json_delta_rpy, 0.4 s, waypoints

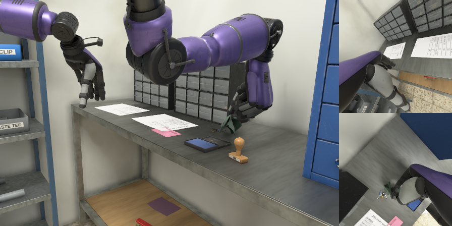R 709 -648 983, 47 57 -67, -43 -52 -74, 0, tips 27 73 216, 29 97 217, 12 79 110, -18 75 98, -39 74 89. L 764 -26 1007, 0 0 -100, -100 0 0, 168, tips 26 19 216, 37 -182 218, 7 -183 219, -22 -184 213, -49 -181 180. Camera -349 -502 1207, 97 11 -22, 11 -99 1

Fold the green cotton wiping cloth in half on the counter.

{"right": {"position": {"x": -20.4, "y": -25.4, "z": -6.3}, "rotation": {"roll": 0.0, "pitch": -0.2, "yaw": -0.1}, "thumb": {"thumb_x": 1.2, "thumb_y": 14.8, "thumb_z": -5.3}, "index": {"index_x": 2.1, "index_y": -13.7, "index_z": -4.9}, "middle": {"middle_x": -0.1, "middle_y": -0.1, "middle_z": 0.3}, "ring": {"ring_x": -0.5, "ring_y": 0.6, "ring_z": -0.4}, "little": {"little_x": 1.0, "little_y": -0.8, "little_z": 0.2}}, "left": {"position": {"x": -0.4, "y": 0.0, "z": 0.2}}}
